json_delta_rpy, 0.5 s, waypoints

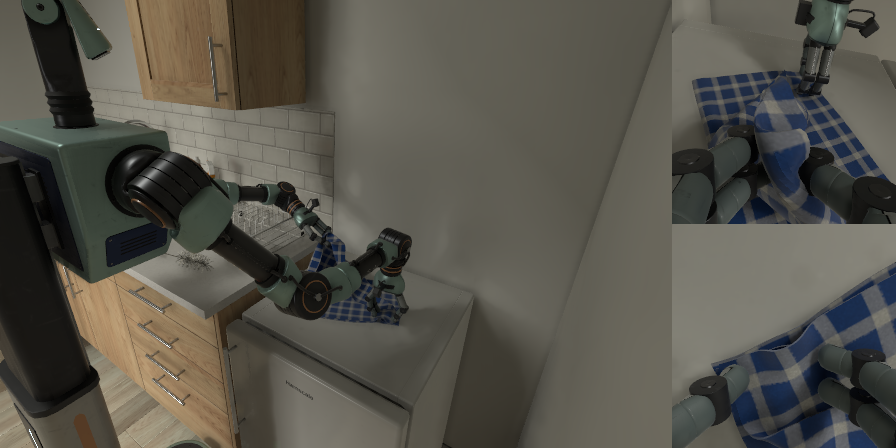R 554 -419 20, 0 3 -100, -3 100 3, 42, tips 0 -30 145, 12 29 146, -12 29 146. L 618 -166 151, -8 -87 -49, -99 1 15, 0, tips 0 6 147, 12 -6 147, -12 -6 148. Camera -232 -759 683, 76 50 -41, 56 -83 2

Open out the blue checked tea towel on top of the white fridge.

{"right": {"position": {"x": -0.3, "y": 0.5, "z": -1.4}, "grip": 0.17, "thumb": {"thumb_x": 0.0, "thumb_y": 15.0, "thumb_z": -4.1}, "index": {"index_x": 0.0, "index_y": -11.1, "index_z": -3.0}, "middle": {"middle_x": 0.0, "middle_y": -11.0, "middle_z": -3.0}}, "left": {"position": {"x": 0.0, "y": -0.1, "z": 0.0}, "rotation": {"roll": -0.1, "pitch": 0.0, "yaw": 0.0}, "thumb": {"thumb_x": 0.0, "thumb_y": -27.4, "thumb_z": -16.5}, "index": {"index_x": 0.0, "index_y": 20.7, "index_z": -11.0}, "middle": {"middle_x": 0.0, "middle_y": 20.6, "middle_z": -10.6}}}
